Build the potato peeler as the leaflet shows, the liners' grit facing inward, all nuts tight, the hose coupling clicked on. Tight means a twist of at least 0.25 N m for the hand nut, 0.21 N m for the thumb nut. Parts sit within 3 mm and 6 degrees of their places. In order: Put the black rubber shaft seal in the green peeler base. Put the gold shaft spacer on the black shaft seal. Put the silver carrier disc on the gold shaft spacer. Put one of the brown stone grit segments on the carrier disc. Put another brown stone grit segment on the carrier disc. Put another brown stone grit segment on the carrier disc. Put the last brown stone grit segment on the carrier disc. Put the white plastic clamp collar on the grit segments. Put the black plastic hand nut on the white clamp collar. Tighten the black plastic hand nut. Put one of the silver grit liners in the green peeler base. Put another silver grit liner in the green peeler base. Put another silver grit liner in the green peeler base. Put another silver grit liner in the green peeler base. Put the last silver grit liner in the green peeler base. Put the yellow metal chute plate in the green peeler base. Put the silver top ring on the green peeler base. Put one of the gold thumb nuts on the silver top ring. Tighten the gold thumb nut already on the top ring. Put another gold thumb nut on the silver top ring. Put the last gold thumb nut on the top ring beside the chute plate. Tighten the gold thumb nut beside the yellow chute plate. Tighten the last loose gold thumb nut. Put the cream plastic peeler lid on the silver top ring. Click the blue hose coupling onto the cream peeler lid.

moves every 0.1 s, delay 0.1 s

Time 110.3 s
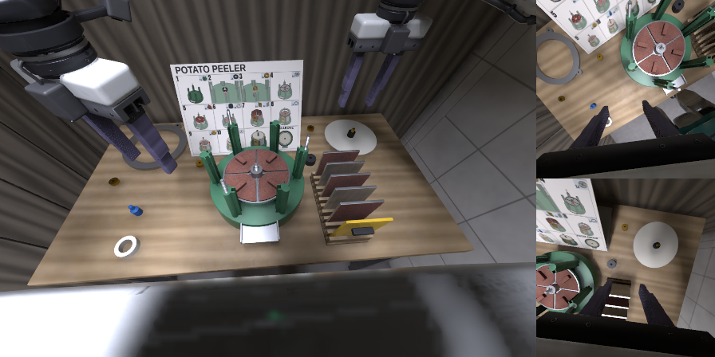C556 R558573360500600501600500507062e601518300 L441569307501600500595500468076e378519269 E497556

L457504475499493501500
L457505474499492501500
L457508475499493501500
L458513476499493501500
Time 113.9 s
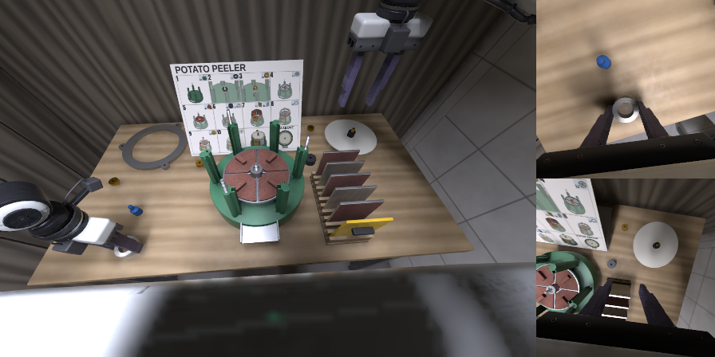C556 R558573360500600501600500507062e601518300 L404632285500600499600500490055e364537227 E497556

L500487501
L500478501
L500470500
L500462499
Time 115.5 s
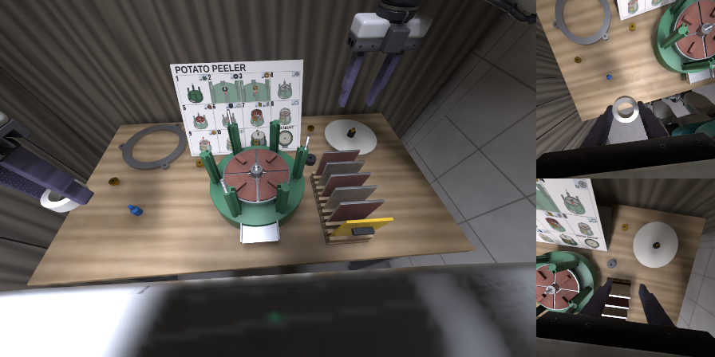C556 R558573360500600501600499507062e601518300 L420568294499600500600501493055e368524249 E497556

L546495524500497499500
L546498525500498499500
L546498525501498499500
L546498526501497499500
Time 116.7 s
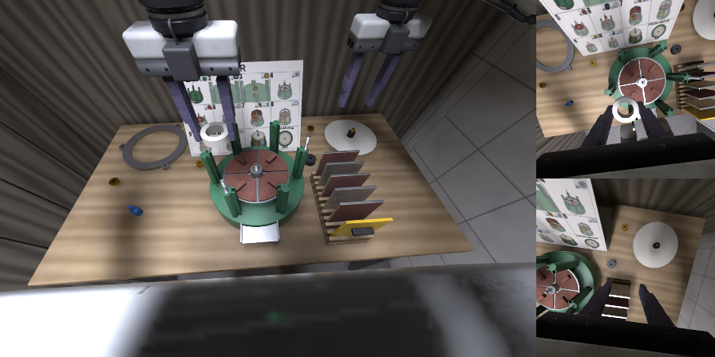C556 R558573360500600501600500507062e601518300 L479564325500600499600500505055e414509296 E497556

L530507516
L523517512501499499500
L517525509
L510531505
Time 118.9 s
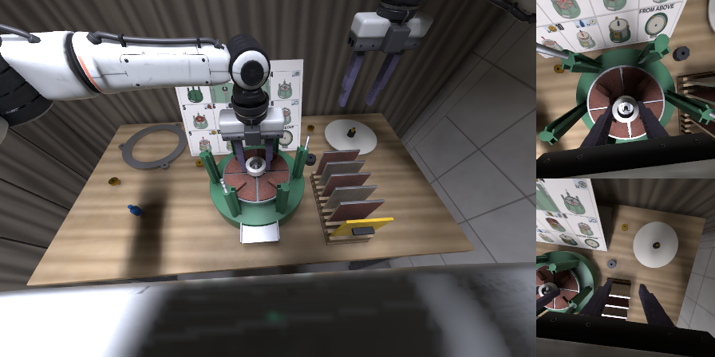C556 R558573360500600501600500507062e601518300 L493602332500600500600500508055e424527304 E497556

L500508500
L500511500
L499513500
L499512499e500502500
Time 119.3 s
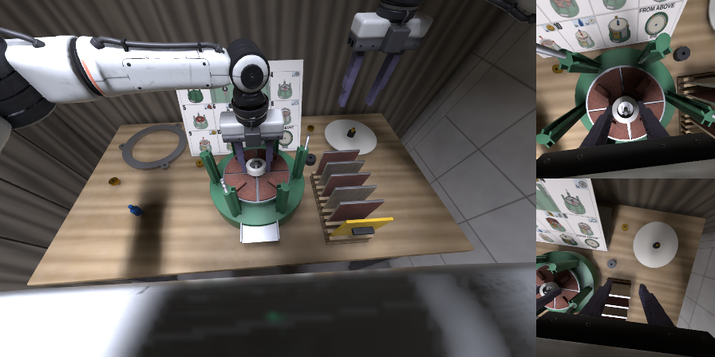C556 R558573360500600501600500507062e601518300 L493605332500600499600500507055e424528304 E497556

L499505500
hold
L499504500
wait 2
L499503500
L499501500
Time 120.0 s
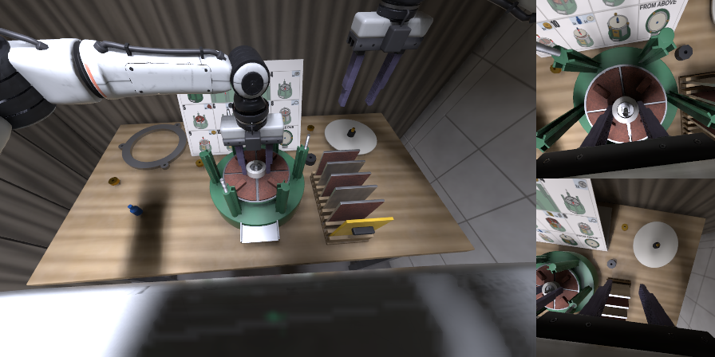C556 R558572360500600501600500507062e600518300 L493605332500600500600500507055e424527304 E497556

hold
R500500500
hold
hold
L500501500499500500515
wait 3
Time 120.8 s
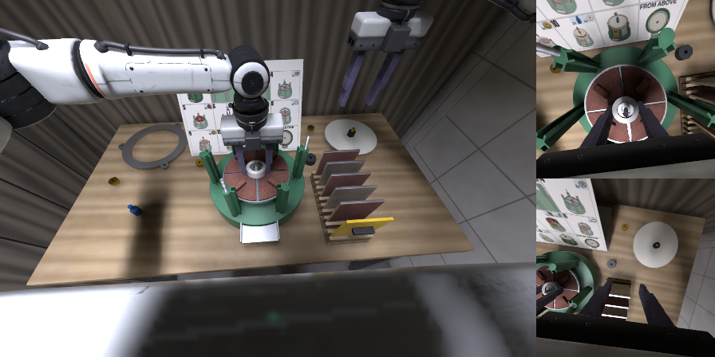C556 R558572360500600501600500507062e601518300 L493605332500600500600500507070e424528304 E497556

hold
hold
R497504501 L500495500
R493508501 L500489500
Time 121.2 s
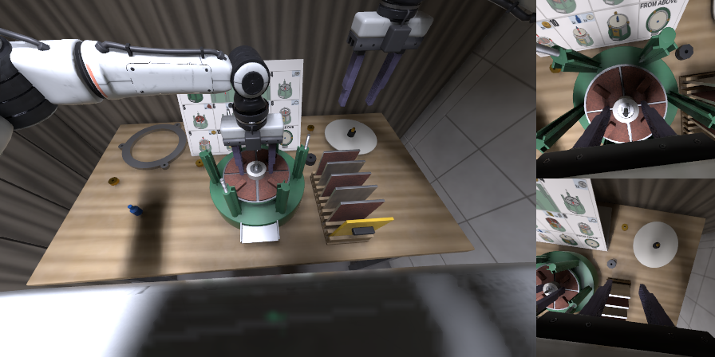C556 R558573360500600501600500507062e600518300 L493604332500600499600500507070e424527304 E497556

R488513502 L499480500
R483518502 L499473500
R478525503 L500465500
R475531503 L500459500e500478496
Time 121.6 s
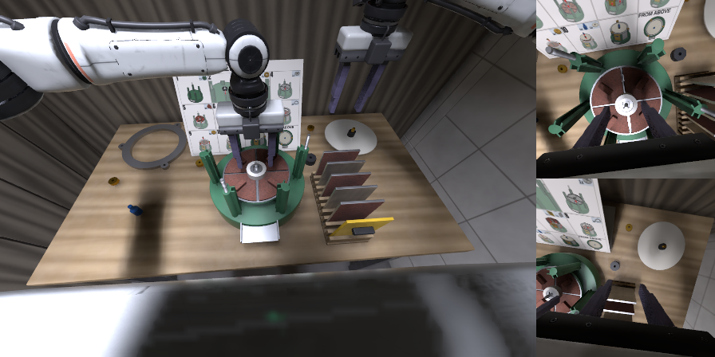C556 R551581361500600501600499507062e596521303 L493593332500600499600500507070e423522303 E497556

R476537503 L499457499e501476495
R478540502 L498457500500501500500e501478495
R484541500 L495459500500502500500
R491540500 L490462500500504500500
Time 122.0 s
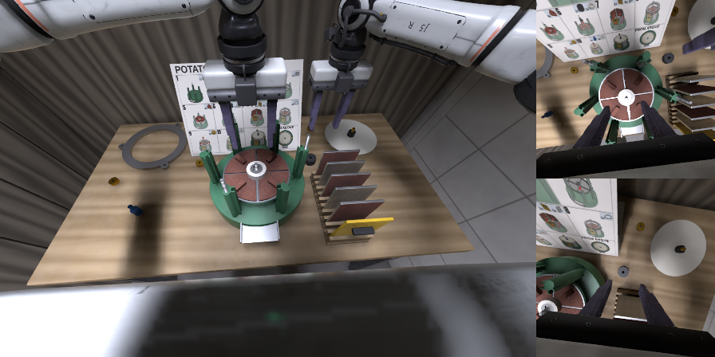C556 R542598362501600501600499507062e591529307 L491574331500600500600500506070e423513300 E497556

R495539500 L482468500500507500500
R498537501 L475475501500511500500
R500537501 L470486499499513501500
R501536500 L468495498499514501500
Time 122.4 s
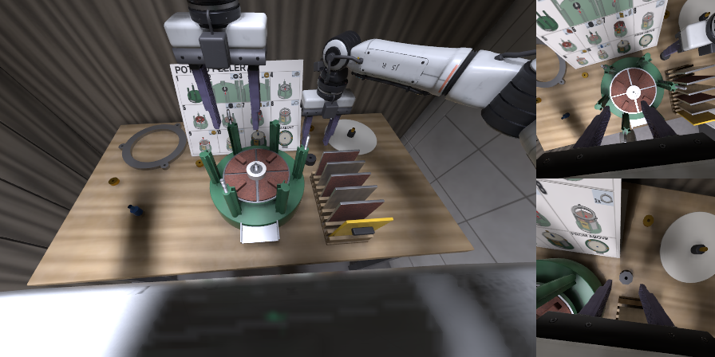C556 R540615362500600501600500507062e590537308 L481563332500600500600500491070e416510297 E497556

R500533500 L465501498500515500500
R499528499 L461502498500516500500e469505486
R499523499 L459502498500517501500e470505485
R500518500 L460502498500518501500e471507485
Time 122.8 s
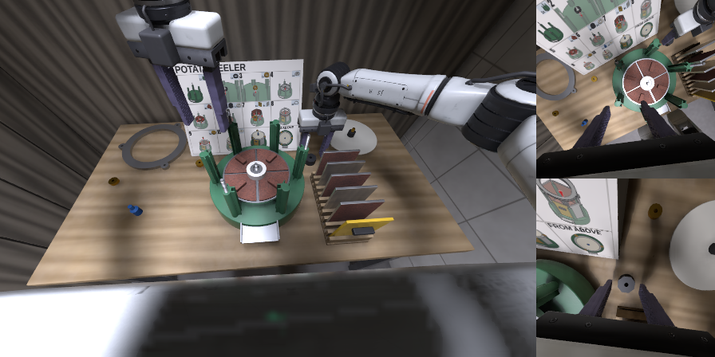C556 R540628362500600501600500507062e588543308 L465564331500600500594500467070e402512291 E497556

R500513500 L460503498500518500500e472508484
R500509500 L460504497499518500500e473509482
L460504497499517501500
L461503498500517501500
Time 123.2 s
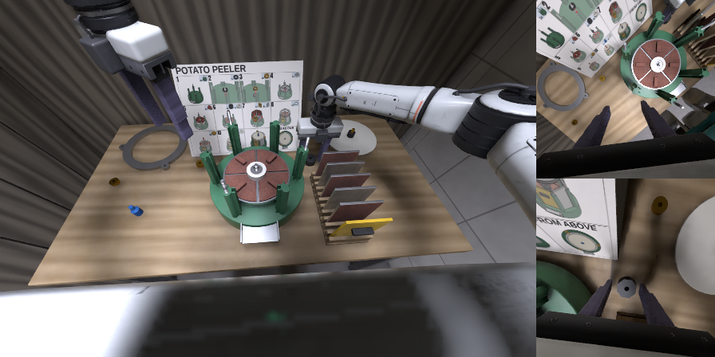C556 R540633362500600501600500507062e588546308 L448566329500600499582499443070e390517284 E497556

L463502499500517500500
R500500500 L465502498500515500500
L470503499500513501500
L474503500500511501500
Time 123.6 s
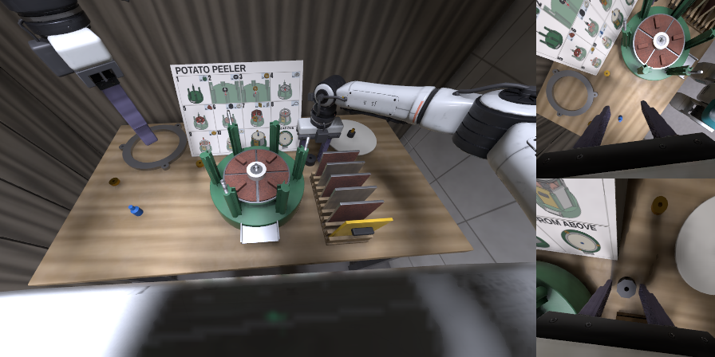C556 R540633362500600501600500507062e588545308 L433567329500600500566500425070e382521276 E497556

L479501500500509501500
L483500500500507500500
L488500500500505500500
L492501500500503501500
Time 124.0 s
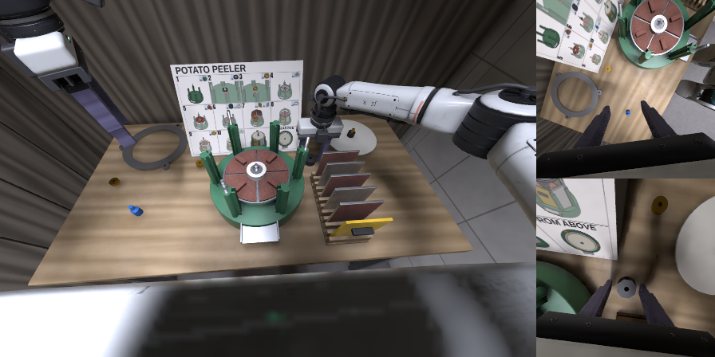C556 R540633362500600501600500507062e588545308 L425567329500600499557499418070e379522272 E497556

L496501500500502501500
L499500500
hold
hold
R500500500500500500460
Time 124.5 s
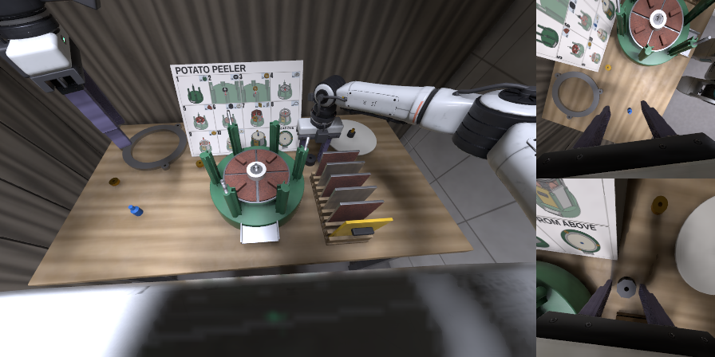C556 R540633362500600501600500507062e588545308 L424567329499600499556500417070e379523272 E497556

R500500500500500500460
R500500500500500500460
hold
R500500500500500500460
R500500500500500500490
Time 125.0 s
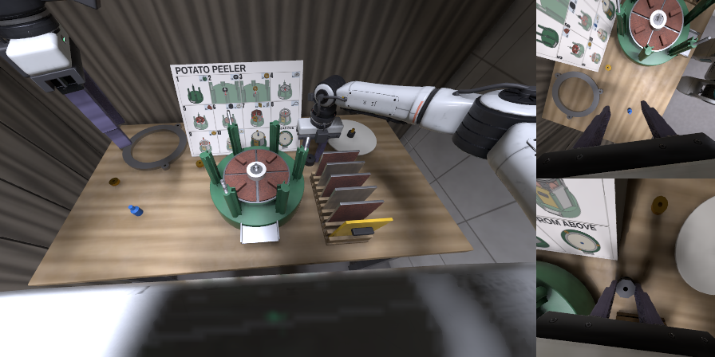C556 R540633362500600501600500507040e588545308 L424567329499600499556500417070e379523272 E497556

R500500500500500500490
R500500500500500500490
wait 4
R500494500
R500487500
R500478500
R499471500
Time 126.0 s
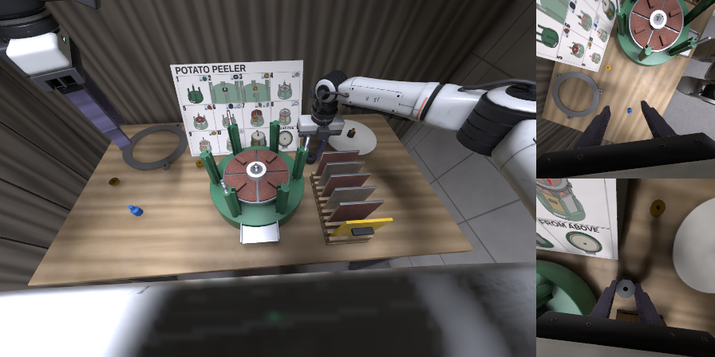C556 R540627362500600502600500507040e589543307 L424567329499600499556500417070e379523272 E497556

R499461501
R499454500
R500451500
R500450500
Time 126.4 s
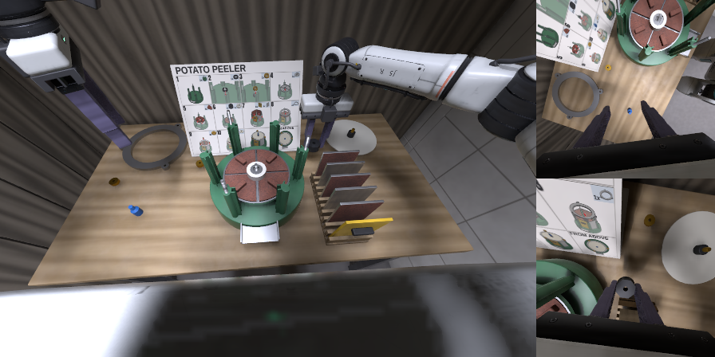C556 R540608362500600502600500507040e591534307 L424567329499600499556500417070e379523272 E497556

R501450500
R501450500
R501451500
R500453500
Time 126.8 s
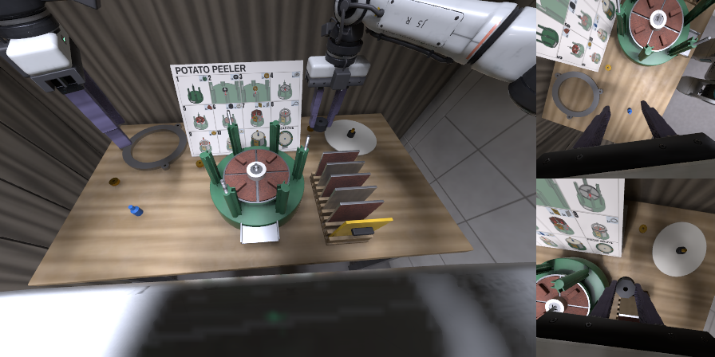C556 R540586362500600502600500507040e590524307 L424567329499600499556500417070e379523272 E497556

R497455498500498499500
R492457494500495499500
R485464489500491500500e489480499
R478473485499488500500e489483499 Le500497498
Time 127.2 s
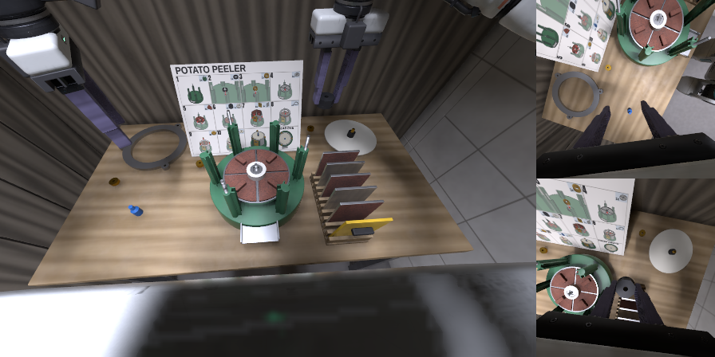C556 R537567359500600502599499514040e586515306 L424567329499600499556500417070e379522272 E497556

R473484481500486500500
R470492479500485500500
R468497478499483500500
R466498478499482500500
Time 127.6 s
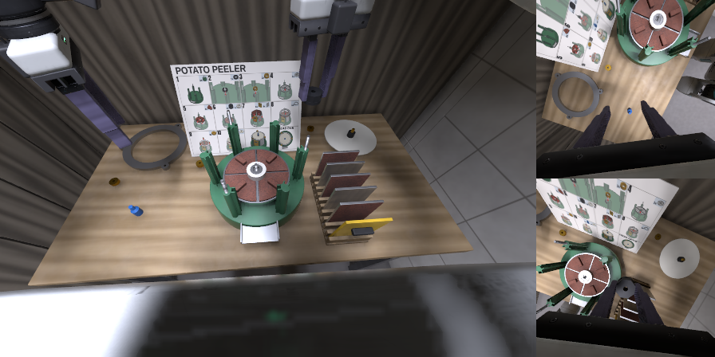C556 R524563351500600501593499537040e581512307 L424567329499600499556500417070e379522272 E497556

R465499477500481500500
R464500476500481501500
R466500477500483501500
R468500478500484500500
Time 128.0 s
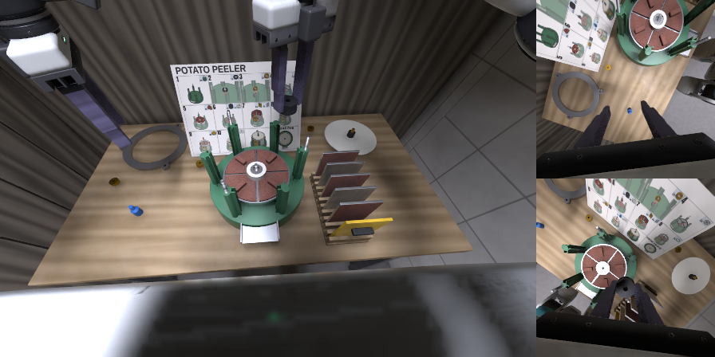C556 R509563341500600502579499561040e574512308 L424567329499600499556500417070e379522272 E497556

R471500480500485500500
R473502482499486500500
R477508484499487500500
R481515487500488501500
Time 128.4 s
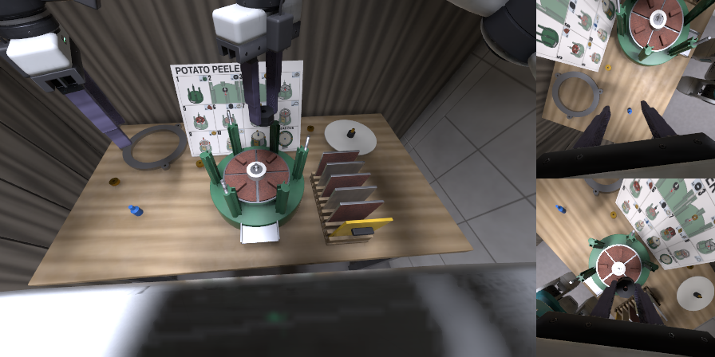C556 R498564332500600501564499577040e566512309 L424567329499600499556500417070e379522272 E497556

R487523492500490501500
R493530496500492500500 L500500500
R497534498500493500500e502514503
R499535499500494500500
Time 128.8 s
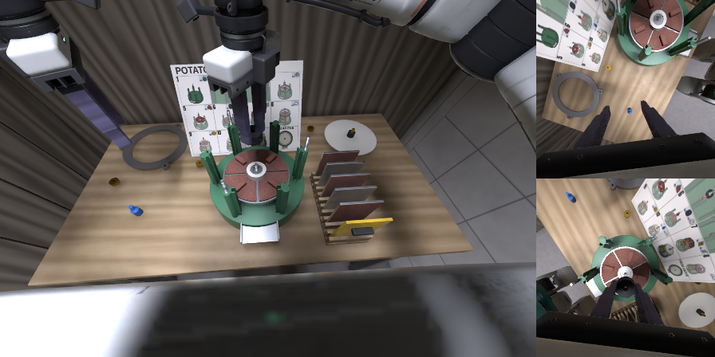C556 R494576330500600501553499585040e565518311 L424567329499600499556500417070e379522272 E497556

R500534500500495500500
R501532500500495501500
R501528501500496501500
R500522500500497500500
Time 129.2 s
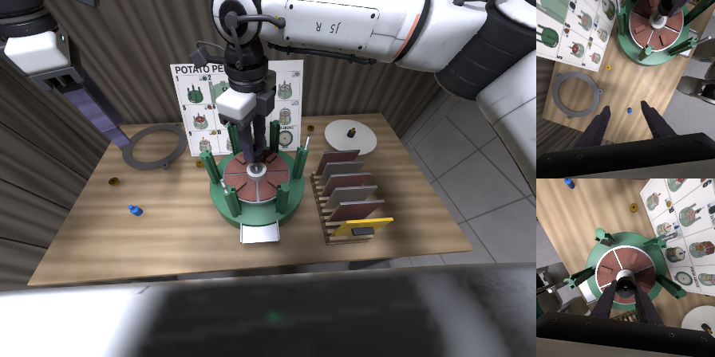C556 R494590330499600501546500589040e566525312 L424567329499600499556500417070e379522272 E497556

R500516500
R500510500500498500500
R500504501
hold
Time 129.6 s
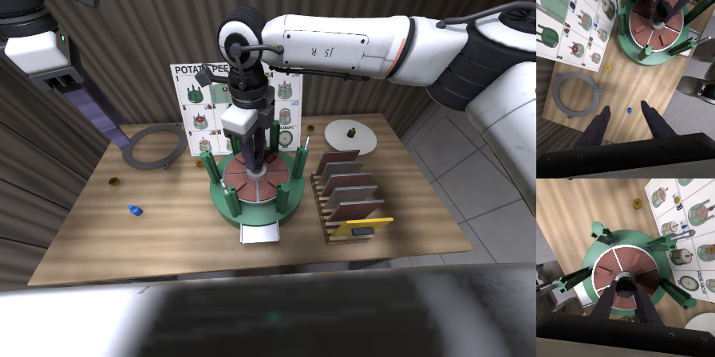C556 R494595330499600501544500590040e566527312 L424567329499600499556500417070e379522272 E497556

R500500500
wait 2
R501500500
R501501500
R501502499
